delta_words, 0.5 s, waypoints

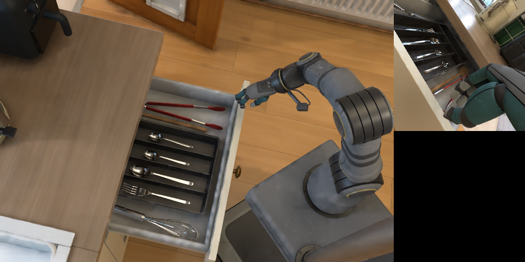R 230 1085 551, -11 99 3, -99 -11 -8, 15, tips 13 26 105, 18 53 106, 3 53 106. Camera 1249, 7 92 39, 100 -8 0

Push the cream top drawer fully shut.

R right 44 down 68 near 16 tipaway 2 ccw 12 tipleft 3 close 1t500499500i500500500m500500500
